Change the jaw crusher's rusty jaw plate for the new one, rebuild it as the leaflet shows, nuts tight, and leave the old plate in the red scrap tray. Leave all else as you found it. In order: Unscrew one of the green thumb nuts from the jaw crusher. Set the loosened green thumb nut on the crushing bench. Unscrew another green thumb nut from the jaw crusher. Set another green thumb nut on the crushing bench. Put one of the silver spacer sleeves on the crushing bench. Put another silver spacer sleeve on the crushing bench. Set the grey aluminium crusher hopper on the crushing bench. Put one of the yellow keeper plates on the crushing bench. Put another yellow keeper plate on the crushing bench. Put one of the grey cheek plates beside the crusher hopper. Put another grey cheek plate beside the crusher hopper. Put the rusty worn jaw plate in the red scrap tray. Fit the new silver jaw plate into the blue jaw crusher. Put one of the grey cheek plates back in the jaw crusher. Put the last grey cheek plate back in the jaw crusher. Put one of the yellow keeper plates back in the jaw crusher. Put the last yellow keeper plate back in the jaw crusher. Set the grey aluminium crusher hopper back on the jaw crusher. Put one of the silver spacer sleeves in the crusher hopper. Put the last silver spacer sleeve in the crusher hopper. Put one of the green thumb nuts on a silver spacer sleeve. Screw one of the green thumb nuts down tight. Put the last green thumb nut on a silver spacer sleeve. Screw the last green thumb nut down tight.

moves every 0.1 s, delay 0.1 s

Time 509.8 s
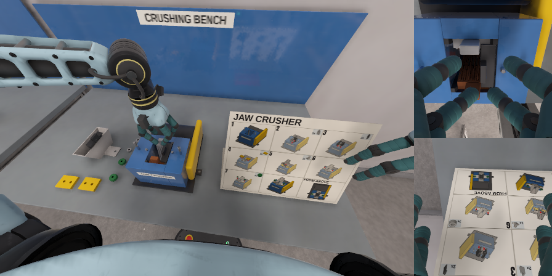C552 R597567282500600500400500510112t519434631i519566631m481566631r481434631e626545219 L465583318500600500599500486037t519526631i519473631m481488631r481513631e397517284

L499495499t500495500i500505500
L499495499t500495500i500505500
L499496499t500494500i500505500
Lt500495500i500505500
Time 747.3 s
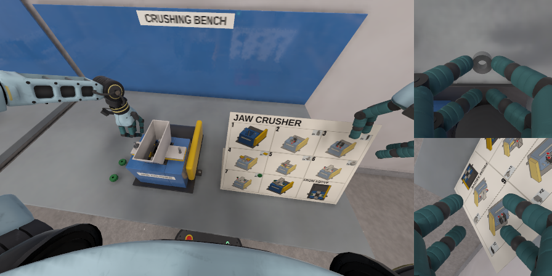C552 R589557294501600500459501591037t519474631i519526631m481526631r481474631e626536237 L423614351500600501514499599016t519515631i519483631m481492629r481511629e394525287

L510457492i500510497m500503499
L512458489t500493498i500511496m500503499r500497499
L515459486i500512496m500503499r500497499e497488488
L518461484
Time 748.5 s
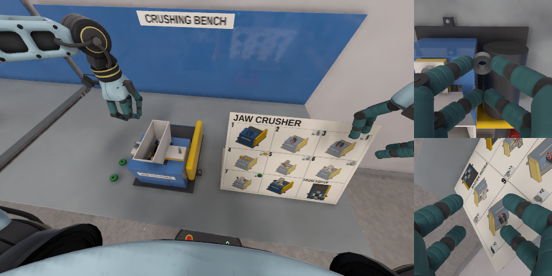C552 R589557294501600500459501591037t519474631i519526631m481526631r481474631e626536237 L440576337500600501514499599015t519515631i519484631m481494628r481508628e395510276

L534483478
L536488477
L537494477e512490504
L538498476e510495507
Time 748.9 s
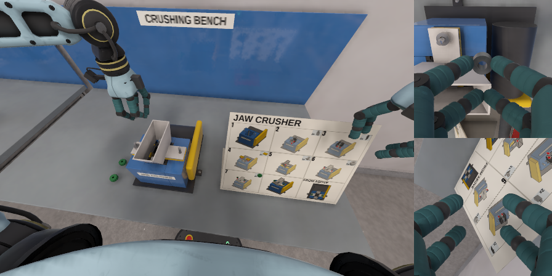C552 R589557294501600500459501591037t519474631i519526631m481526631r481474631e626536237 L452571330499600501514499599015t519515631i519484631m481494628r481508628e399505276

L539501475e509499511
L539501475e510501513
L539501476e512501515
L538501477e514502516
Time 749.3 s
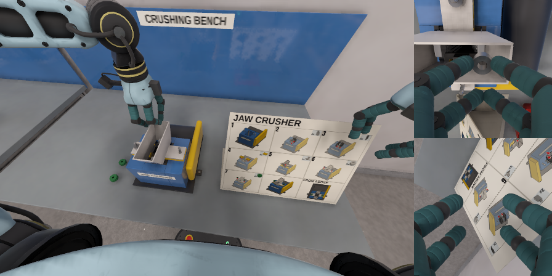C552 R589557294501600500459501591037t519474631i519526631m481526631r481474631e626536237 L465571322499600501514499599015t519515631i519484631m481494628r481508628e403505279

L538502478e515504519
L537505478e515507521
L533514481
L527524486e514510522
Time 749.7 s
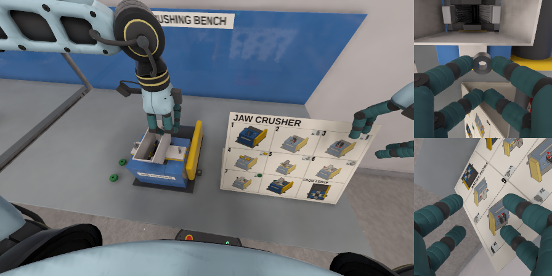C552 R589557294501600500459500591037t519474631i519526631m481526631r481474631e626536237 L477571315499600501514499599015t519515631i519484631m481494628r481508628e409506285

L517530491e508515521
L509531494
L503526497
L501519498
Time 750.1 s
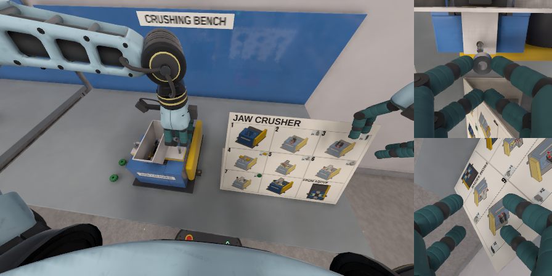C552 R589557294501600500459500591037t519474631i519526631m481526631r481474631e626536237 L483581312499600500514500599015t519515631i519484631m481494628r481508628e412510291

L500511499
Lt500495498i500508497m500499500r500501500
Lt500497499i500506498m500497501r500503501
hold
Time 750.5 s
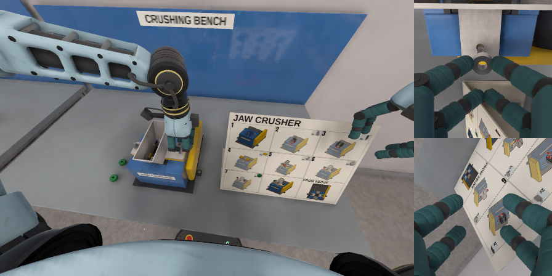C552 R589557294501600500459500591037t519474631i519526631m481526631r481474631e626536237 L483585312500600500514500599015t519515631i519484631m481494628r481509629e412510292

hold
L498501499
L496502498
L496502498
L496502498
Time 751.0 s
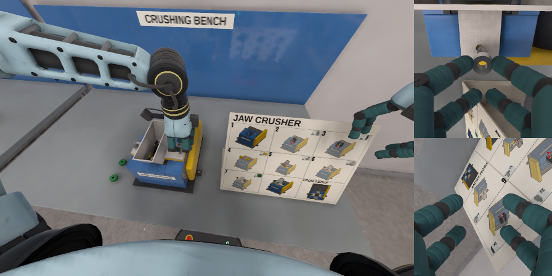C552 R589557294501600500459500591037t519474631i519526631m481526631r481474631e626536237 L483586312500600500514500599016t519515631i519483631m481492629r481511629e411511292

hold
hold
hold
hold
L499499498
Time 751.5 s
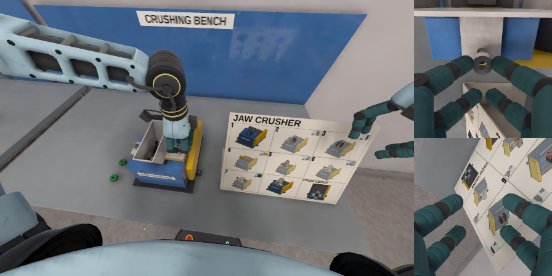C552 R589557294501600500459500591037t519474631i519526631m481526631r481474631e626536237 L482586312500600500514500599016t519515631i519483631m481492629r481511629e411511292

hold
L500500498
L500501499
L500502499
L499503499
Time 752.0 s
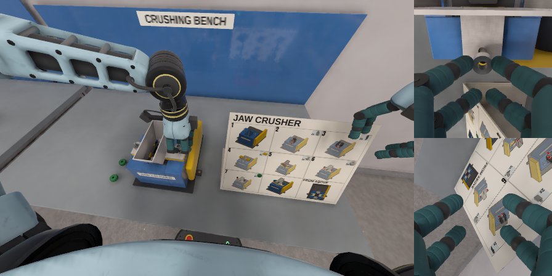C552 R589557294501600500459500591037t519474631i519526631m481526631r481474631e626536237 L483586311500600500514500599016t519515631i519483631m481492629r481511629e411511292

L499503499
L499503499
L499503499
L499503499e499505503
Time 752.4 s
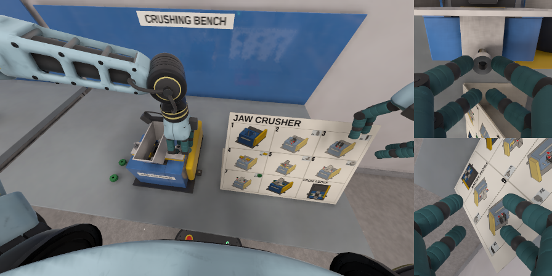C552 R589557294501600500459500591037t519474631i519526631m481526631r481474631e626536237 L482587311500600500514500599016t519515631i519483631m481492629r481511629e411511292

L499504499
L499504499
L499505499
L499505498
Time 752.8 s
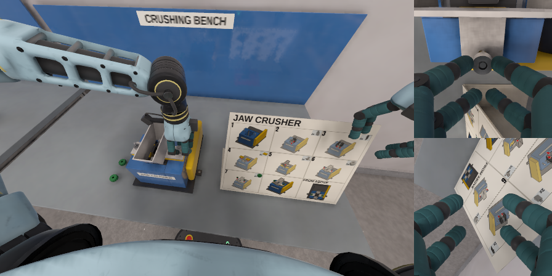C552 R589557294501600500459500591037t519474631i519526631m481526631r481474631e626536237 L482589311500600500514500599016t519515631i519483631m481492629r481511629e411512293

L499506498
L499506499
L499506500
L499505500
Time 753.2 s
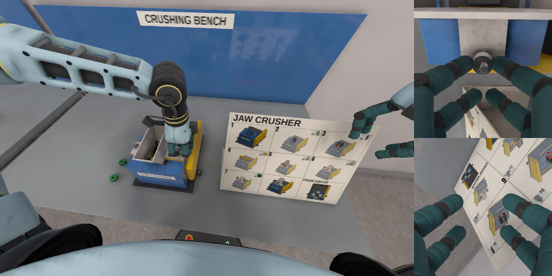C552 R589557294501600500459500591037t519474631i519526631m481526631r481474631e626536237 L482591311500600500514500599016t519515631i519483631m481492629r481511629e412513293

L499504500
L500503499
L500503499
L500504498
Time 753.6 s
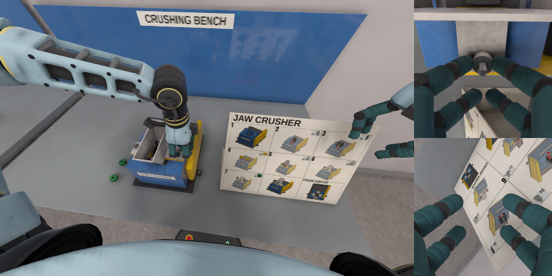C552 R589557294501600500459500591037t519474631i519526631m481526631r481474631e626536237 L483592312500600500514500599016t519515631i519483631m481492629r481511629e412513294

L499504498
L499503499
L499502499
L499500499
hold
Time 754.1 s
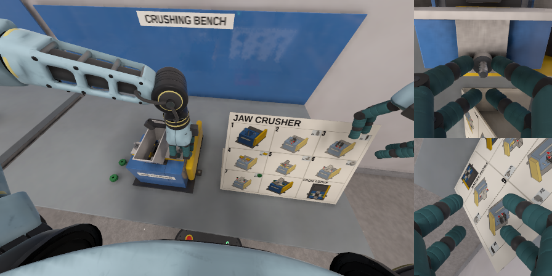C552 R589557294501600500459500591037t519474631i519526631m481526631r481474631e626536237 L483593311500600501514500599016t519515631i519484631m481492629r481511629e412513294

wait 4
Lt500498499i500503499
Lt500499500i500499500
Lt500502500i500498500m500498500r500502500
Lt500504500i500496500m500495500r500505500
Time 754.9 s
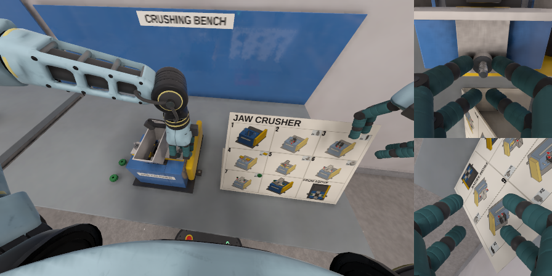C552 R589557294501600500459500591037t519474631i519526631m481526631r481474631e626536237 L483593311500600500514500599018t519516631i519482631m481491629r481511629e412513294

Lt500506500i500494500m500491501r500507501
Lt500506500i500494500m500491501r500507501
Lt500505500i500495500m500492502r500506502
Lm500495501r500504501
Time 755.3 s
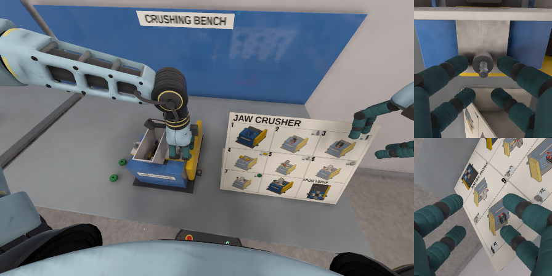C552 R589557294501600500459500591037t519474631i519526631m481526631r481474631e626536237 L483593311500600500514500599030t519522631i519477631m481482630r481518630e412513294

Lt500500499i500500499
Lt500498500i500502500r500502500
Li500503500
Lm500499500
hold
Li500502500
hold
hold
Li500503499
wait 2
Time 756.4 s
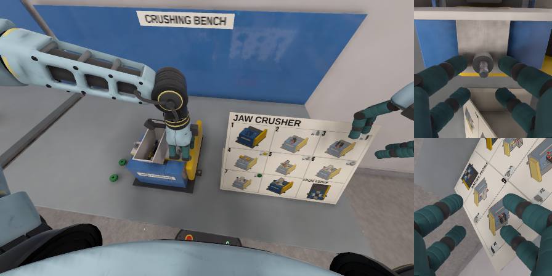C552 R589557294501600500459500591037t519474631i519526631m481526631r481474631e626536237 L483593311500600500514500599028t519522631i519478631m481479631r481521631e412513294

L499498499i500501500
L500496499i500499500
L499493499
L499490499
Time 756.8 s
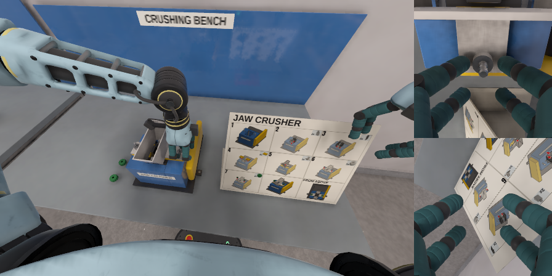C552 R589557294501600500459500591037t519474631i519526631m481526631r481474631e626536237 L483593311500600500514500599026t519521631i519480631m481479631r481521631e412513294

L499487499
L499484498
L499482499
L499481499
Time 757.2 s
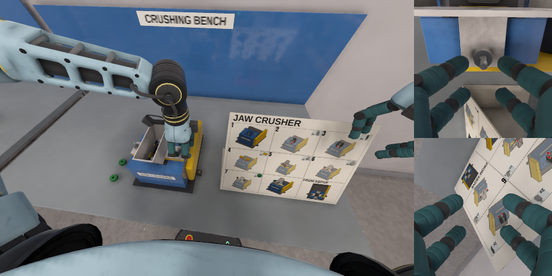C552 R589557294501600500459500591037t519474631i519526631m481526631r481474631e626536237 L483588311500600500514500599027t519521631i519479631m481479631r481521631e411511292

L499486500
hold
hold
L499499499
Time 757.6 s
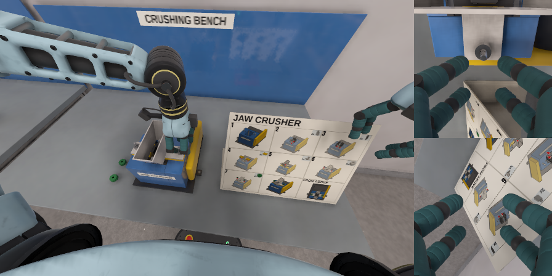C552 R589557294501600500459500591037t519474631i519526631m481526631r481474631e626536237 L483584311500600500514500599027t519521631i519479631m481479631r481521631e411510291

hold
hold
L499492499t500508500i500492500m500492500r500508500
L498483499
L494470499m500493500r500507500e492497491
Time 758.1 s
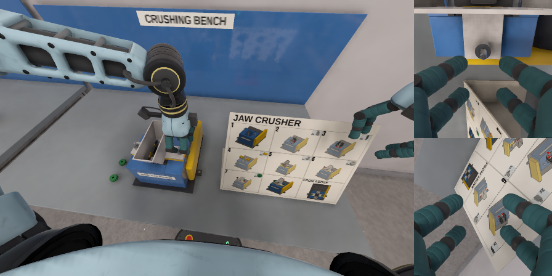C552 R589557294501600500459500591037t519474631i519526631m481526631r481474631e626536237 L482582311500600500514500599037t519527631i519474631m481474631r481526631e411509290

L488463498
L475468496
L461478494
L450489493500500500500e457517475
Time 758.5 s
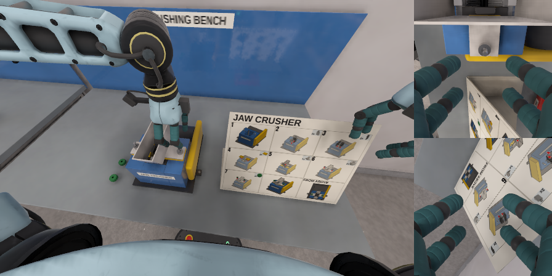C552 R589557294501600500459500591037t519474631i519526631m481526631r481474631e626536237 L476571311500600501514499599042t519529631i519471631m481471631r481529631e403509284

L445495493
L443499493
L443501493
L444501493
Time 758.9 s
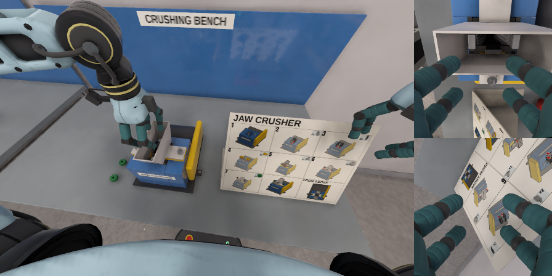C552 R589557294501600500459500591037t519474631i519526631m481526631r481474631e626537237 L458570309501600501514499599043t519529631i519471631m481471631r481529631e388518275

L444502493
L444505494
L444510495
L446517496
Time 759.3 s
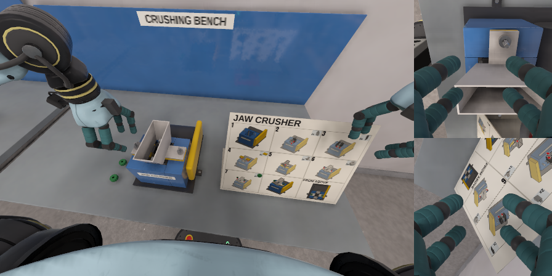C552 R589557294501600500459500591037t519474631i519526631m481526631r481474631e626537237 L439572308502600501514499599043t519529631i519471631m481471631r481529631e378533263

L450524497
L455531497
L459537496
L461541494e498547469
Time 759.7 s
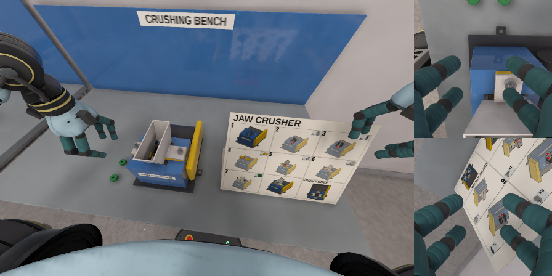C552 R589557295501600500459500591037t519474631i519526631m481526631r481474631e626536237 L423581307502600501514499599043t519529631i519471631m481471631r481529631e374551254

L462543493
L461544493
L461544493
L464546494
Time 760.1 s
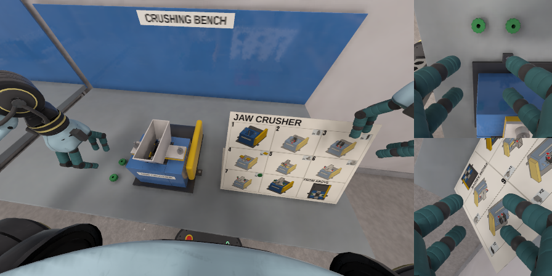C552 R589556295501600500459500591037t519474631i519526631m481526631r481474631e626536238 L411594306502600501514499599043t519529631i519471631m481471631r481529631e375565243

L469548496
L477551498
L485552498
L492549499
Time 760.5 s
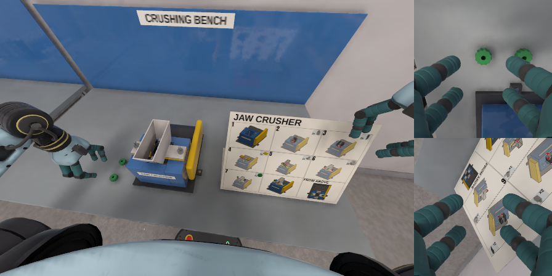C552 R589556295501600500459500591037t519474631i519526631m481526631r481474631e626536238 L402611305501600500514500599043t519529631i519471631m481471631r481529631e377571235

L497544499
L499534499
L500524498
L500514498e501498497
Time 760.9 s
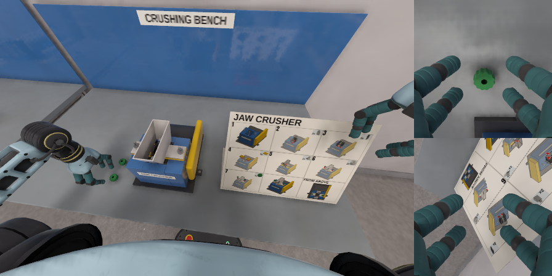C552 R589556295501600500459500591037t519474631i519526631m481526631r481474631e626536238 L401624305501600500514500599043t519529631i519471631m481471631r481529631e378572233

hold
hold
hold
hold
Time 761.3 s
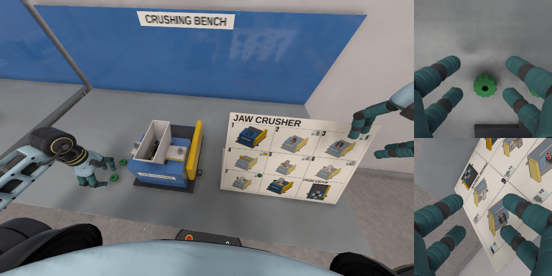C552 R589557295501600500459501591037t519474631i519526631m481526631r481474631e626536238 L401626305500600501514499599043t519529631i519471631m481471631r481529631e378573232

hold
L500501499
L501503500
L501505500
L502505500
L502506500
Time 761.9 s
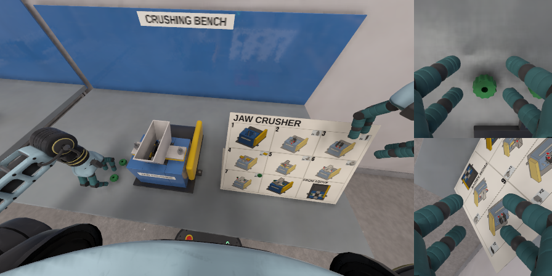C552 R589557295501600500459500591037t519474631i519526631m481526631r481474631e626536238 L402627305500600501514499599043t519529631i519471631m481471631r481529631e378572233

L501507499
L501507499
L501507499
L501507499
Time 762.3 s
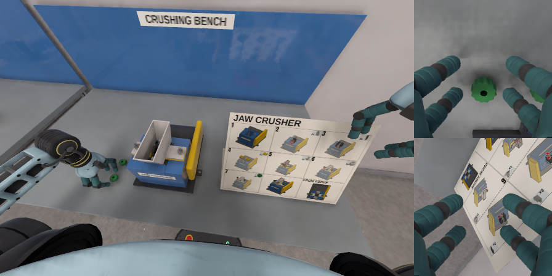C552 R589557295501600500459500591037t519474631i519526631m481526631r481474631e626536238 L402630305500600500514499599043t519529631i519471631m481471631r481529631e378572233

L501505499
L501503499
hold
hold
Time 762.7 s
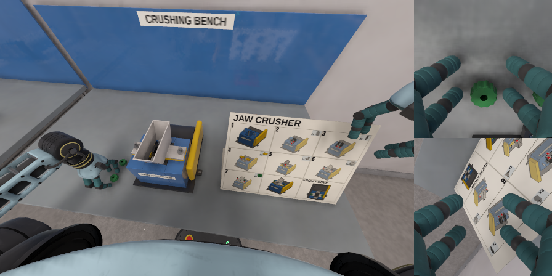C552 R589557295501600500459500591037t519474631i519526631m481526631r481474631e626536238 L402631305500600500514499599043t519529631i519471631m481471631r481529631e378572233

L500500499
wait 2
L500500500t500491500i500508500m500508500r500492500
L499501500t500488500i500511500m500512500r500488500
Lt500487500i500511500m500512500r500488500
Lt500494500i500504500m500505500r500495500
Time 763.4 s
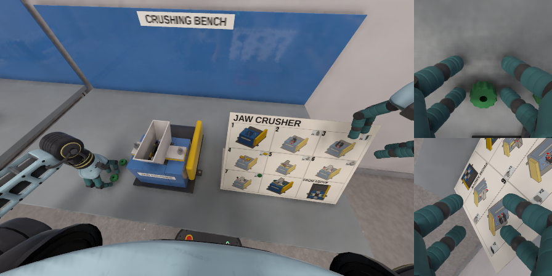C552 R589557295501600500459500591037t519474631i519526631m481526631r481474631e626536238 L402632305500600501514499599026t519520631i519478631m481478631r481522631e378572233

Lt500497500i500504500m500499500r500500499
Lt500498499i500502500m500504499r500496499
Lt500494498i500508498m500511497r500489497
Lt500490496i500514495m500518494r500482494
